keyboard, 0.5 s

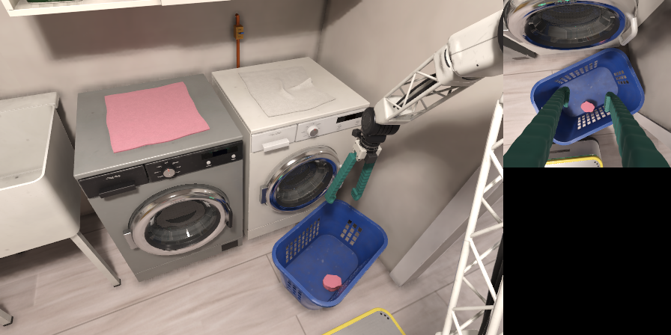R 418 912 767, -2 100 8, 99 0 17, 92. Camera 1518, 2 70 71, 100 -3 0

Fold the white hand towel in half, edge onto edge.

> a11 r116 w23 i4 q2 j1 x38
